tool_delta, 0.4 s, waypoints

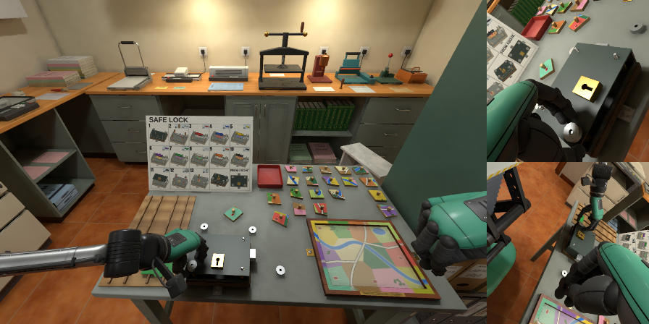R 288 314 155, 0 100 0, -100 0 8, 0, tips 15 59 118, 22 44 122, 5 40 120, -10 42 57, -21 42 51. L -133 519 260, -1 100 0, -56 -1 -83, 34, tips 15 -22 125, 24 -71 125, 7 -71 125, -10 -40 66, -21 -39 60. Base. Head 6 34. Camera 1396, 0 60 80, 100 1 0

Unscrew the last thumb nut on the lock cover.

R500500500t502504498i499497499m500501500r500500500l500500500 L499499499502501567499t500500500i500500500m500500500r500500500l500500500
